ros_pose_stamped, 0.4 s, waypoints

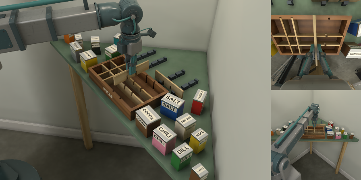R 655 231 118, 0 0 -100, 73 -69 0, 5. Camera 782 -543 711, -11 74 -66, 99 14 0
pose: {position: {x: 0.6547, y: 0.2309, z: 0.1176}, orientation: {x: 0.919, y: 0.395, z: 0.001, w: 0.002}}
gripper: {position: 0.0048}

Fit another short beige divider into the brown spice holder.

pose: {position: {x: 0.6501, y: 0.2296, z: 0.0955}, orientation: {x: 0.925, y: 0.379, z: 0.001, w: 0.002}}
gripper: {position: 0.0000}
